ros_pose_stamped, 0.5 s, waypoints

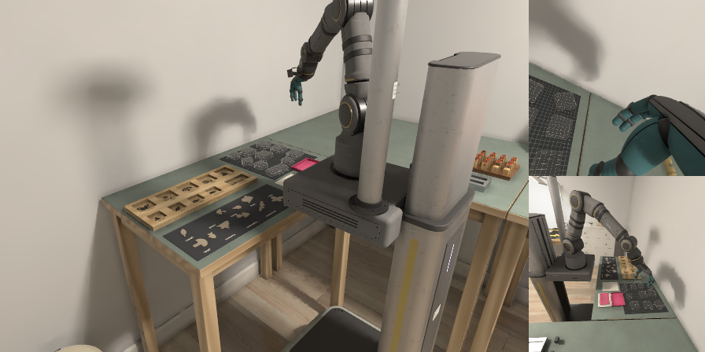R 474 -248 234, -1 -2 -100, 86 -50 0, 55, tips 13 7 105, 18 74 105, 3 75 105. Base. Camera -387 836 584, 62 -65 -44, -73 -69 -2
pose: {position: {x: 0.4737, y: -0.2480, z: 0.2337}, orientation: {x: 0.867, y: 0.499, z: -0.006, w: 0.006}}
gripper: {position: 0.0552}
thumb: {thumb_x: 0.0127, thumb_y: 0.0066, thumb_z: 0.1048}
index: {index_x: 0.0177, index_y: 0.0736, index_z: 0.1054}
middle: {middle_x: 0.0034, middle_y: 0.0751, middle_z: 0.1050}
base: {forward: 0.0000, left: 0.0000, turn_left: 0.000}

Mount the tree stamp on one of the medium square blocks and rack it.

pose: {position: {x: 0.6414, y: -0.2418, z: 0.0692}, orientation: {x: 0.962, y: 0.272, z: -0.005, w: 0.013}}
gripper: {position: 0.0636}
thumb: {thumb_x: 0.0127, thumb_y: 0.0016, thumb_z: 0.1045}
index: {index_x: 0.0177, index_y: 0.0775, index_z: 0.1052}
middle: {middle_x: 0.0034, middle_y: 0.0772, middle_z: 0.1052}
